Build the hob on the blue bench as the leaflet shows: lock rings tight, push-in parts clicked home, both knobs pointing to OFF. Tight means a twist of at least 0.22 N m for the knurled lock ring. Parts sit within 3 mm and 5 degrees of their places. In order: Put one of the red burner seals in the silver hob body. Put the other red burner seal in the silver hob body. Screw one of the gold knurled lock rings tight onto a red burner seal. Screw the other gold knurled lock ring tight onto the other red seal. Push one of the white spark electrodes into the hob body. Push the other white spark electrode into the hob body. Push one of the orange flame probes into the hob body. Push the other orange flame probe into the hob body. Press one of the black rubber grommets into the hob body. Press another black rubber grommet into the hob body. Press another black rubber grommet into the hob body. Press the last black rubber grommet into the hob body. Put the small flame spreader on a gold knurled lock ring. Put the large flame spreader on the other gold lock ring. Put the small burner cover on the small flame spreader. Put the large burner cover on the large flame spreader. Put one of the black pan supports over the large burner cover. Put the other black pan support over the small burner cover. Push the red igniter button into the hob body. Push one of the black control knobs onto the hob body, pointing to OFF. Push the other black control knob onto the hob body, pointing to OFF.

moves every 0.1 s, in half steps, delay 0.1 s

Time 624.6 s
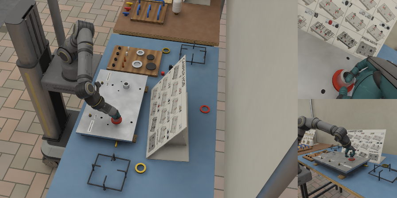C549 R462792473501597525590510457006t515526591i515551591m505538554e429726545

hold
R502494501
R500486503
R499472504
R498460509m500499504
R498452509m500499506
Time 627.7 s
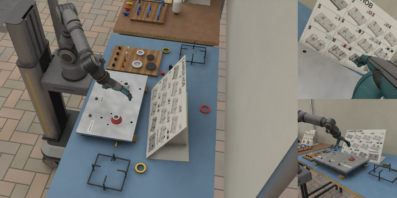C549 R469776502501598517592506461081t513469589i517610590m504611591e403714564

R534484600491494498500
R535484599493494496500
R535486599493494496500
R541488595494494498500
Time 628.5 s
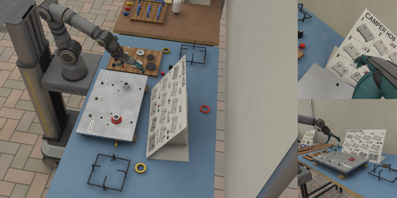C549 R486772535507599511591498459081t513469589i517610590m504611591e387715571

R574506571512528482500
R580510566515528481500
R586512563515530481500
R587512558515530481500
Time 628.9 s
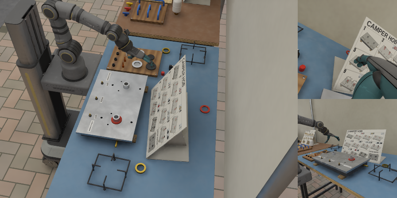C549 R501774548520596517582493443081t513469589i517610590m504611591e394714573

R584512558514530480500
R582512557514530480500
R581510559514530480500
R582512554515530481500
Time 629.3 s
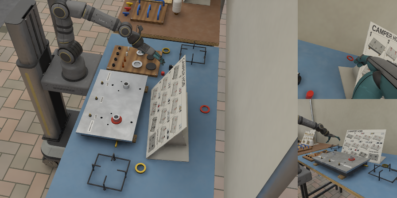C549 R515776557533593519570490430081t513469589i517610590m504611591e405714573

R584514546514530480500
R583518532514530480500
R582518520514530480500
R580520506514530480500
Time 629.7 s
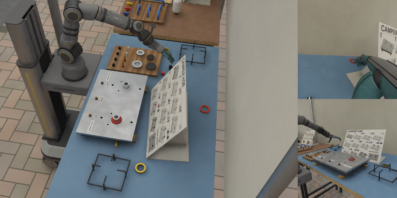C549 R530779565546586520555489417081t513469589i517610590m504611591e419716568

R580524493514530480500
R579530482514530480500
R576532477512530482500
R576534474512530482500
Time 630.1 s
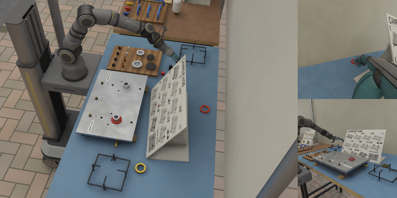C549 R545784563559579517537492408081t513469589i517610590m504611591e434723567

R574534473512530482500
R575534468514530480500
R572532463514530480500
R569534453511528483500
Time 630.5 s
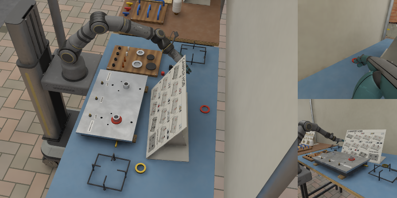C549 R560790558570570511519497402081t513469589i517610590m504611591e447733567

R564534447507522488500
R557536433505514491500
R551538422
R541540415
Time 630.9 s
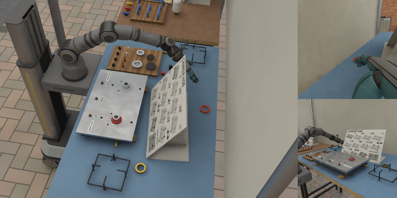C549 R571796547575566506508500400081t513469589i517610590m504611591e457745565

R537538414500500500500
R529532423
R521522442
R514512465
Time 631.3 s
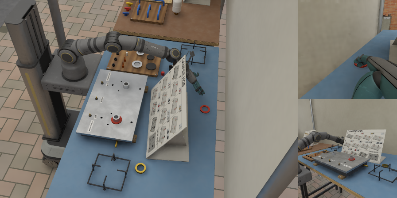C549 R577803533575566506508500400081t513469589i517610590m504611591e461756560

R505504484
hold
R500500497
hold
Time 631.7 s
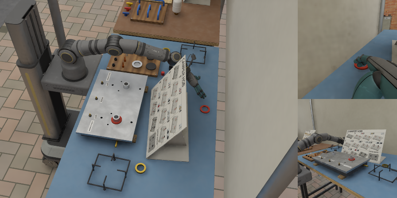C549 R578803531575566506508500400081t513469589i517610590m504611591e462758559

hold
hold
R499500494
R499502486
R500506474
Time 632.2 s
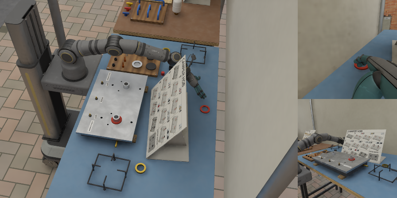C549 R578804530575566506508500400081t513469589i517610590m504611591e462759559

R501508464
R504510457
R504512451
R504518457
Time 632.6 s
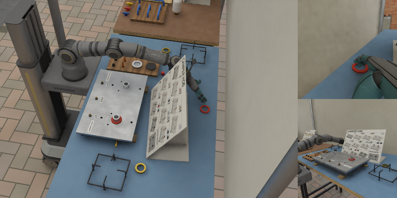C549 R578806523575566506508500400081t513469589i517610590m504611591e463763556

R503520468
R501518483
R499514492
R498510499
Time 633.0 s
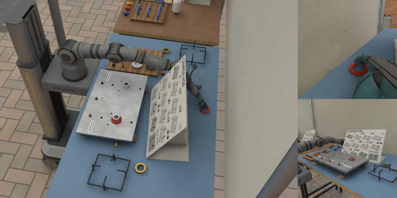C549 R579810519575566506508500400081t513469589i517610590m504611591e463767555

hold
hold
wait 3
R498498499
hold
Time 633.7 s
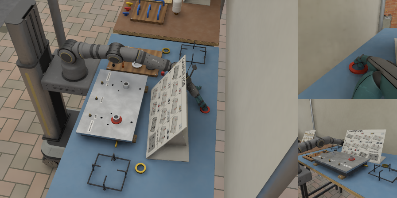C549 R578810519575566506508500400081t513469589i517610590m504611591e463767555

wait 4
R498500499
R498502499
hold
R500502500
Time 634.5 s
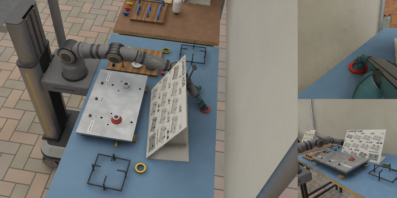C549 R578810519575566506508500400081t513469589i517610590m504611591e463766555

hold
hold
R500500500
R500502500
hold
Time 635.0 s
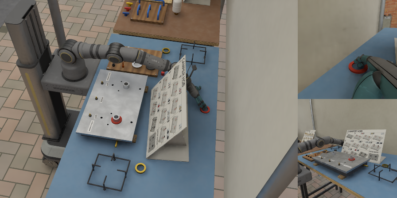C549 R578810519575566506508500400081t513469589i517610590m504611591e463767555

hold
hold
hold
R497500500
R497500503
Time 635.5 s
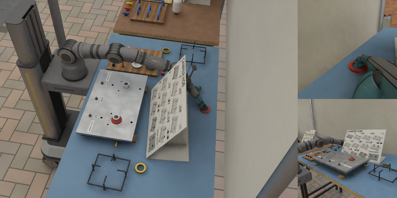C549 R578811519575566506508500400081t513469589i517610590m504611591e463767555

R496502507
R495502512
R493502518
R491500526
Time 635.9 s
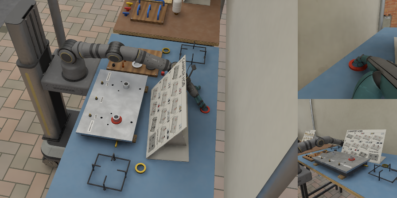C549 R578811521575566506508500400081t513469589i517610590m505612590e463764556

R489500532500500500500m498499501
R488500537
R487500538m498498501
R487502541
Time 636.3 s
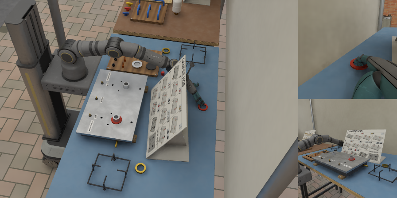C549 R576811528575565506508499400081t513469589i517610590m504612590e462759559

R486500543
R484500544
R484500544
R484500544m498497502
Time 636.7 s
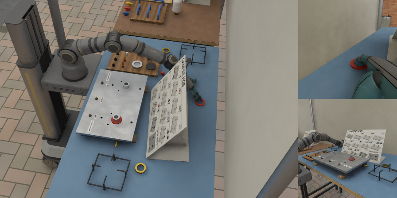C549 R573811536575565506508499400081t513469589i517610590m504611590e461754563

R484500544
R486500545
R486502545
R486502543
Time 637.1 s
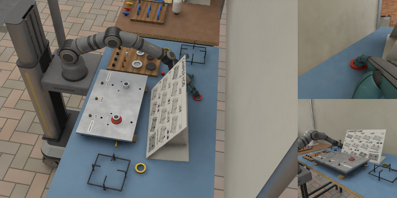C549 R570811544575565506508499400081t513469589i517610590m504611591e460750567

R485500540
R488500537
R489500535
R491500534
